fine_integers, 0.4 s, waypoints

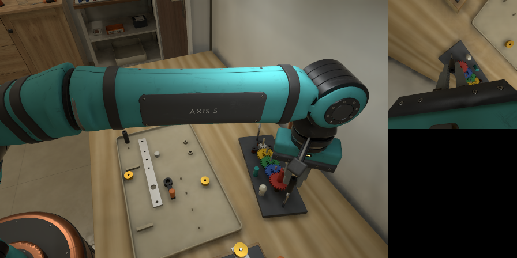R 923 -90 929, 0 0 -100, -86 50 0, 14. Camera 674 -363 1381, 10 72 -69, 98 -18 -4
92286,-8987,92867,15661,-27206,-1,1374

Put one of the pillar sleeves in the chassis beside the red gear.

92484,-9065,92027,15626,-27167,-50,20
